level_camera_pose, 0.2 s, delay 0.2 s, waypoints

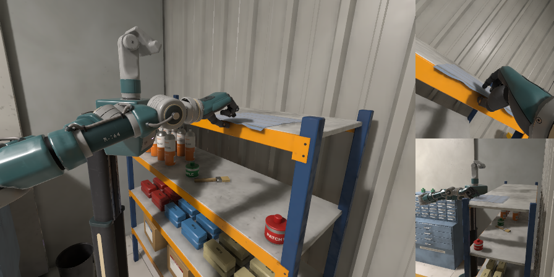R 69 85 595, 62 60 50, 47 -80 37, 12, tips 15 28 124, 15 67 125, 6 43 74, -10 40 66, -21 39 60. Camera 1490, 1 24 97, 100 -3 0
R517521399562560550547420537012t500500500i500500500m500500500r500500500l500500500

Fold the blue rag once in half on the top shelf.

R516521398562561549548421537003t500506500i500493500r500501499l500500499
